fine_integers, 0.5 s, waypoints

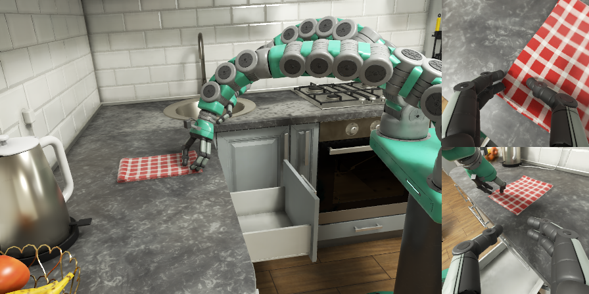R 770 -203 941, 42 78 -47, 88 -48 0, 40, tips 0 -29 146, 12 28 147, -12 28 147. L 818 68 875, 35 41 -84, 74 -68 -2, 36, tips 0 27 145, 12 -26 146, -12 -26 146. Camera 598 1085 1324, 11 -93 -36, -99 -9 -6
77048,-20343,94081,-19916,-11814,-11951,4023,0,-2931,14574,1152,2802,14654,-1151,2802,14654,81752,6785,87506,-25695,-11197,-7329,3632,0,2733,14542,1151,-2603,14621,-1152,-2615,14622

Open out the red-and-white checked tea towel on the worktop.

77045,-20346,94076,-19916,-11813,-11950,4020,0,-2921,14575,1152,2773,14694,-1152,2773,14694,80255,7692,87815,-25697,-11196,-7336,3681,0,2806,14587,1152,-2543,14673,-1151,-2583,14671
